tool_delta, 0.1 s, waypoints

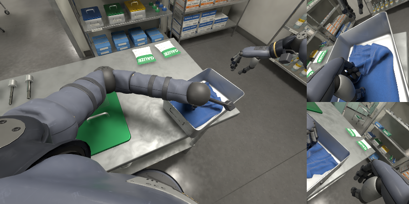R 389 438 470, -10 99 3, -74 -9 67, 18, tips 15 30 124, 21 63 126, 4 64 125, -13 64 121, -27 66 109. L 185 517 329, -1 100 0, -41 -1 -91, 29, tips 15 -25 124, 21 -69 125, 4 -70 125, -12 -70 121, -27 -72 109. Camera 540, 0 83 55, 100 0 0

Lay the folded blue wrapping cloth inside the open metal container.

R500501500499500500501t500500501m500500500r500500501l500500500 L500500499500500500493t500496500i500505500m500505500r500504500l500505500
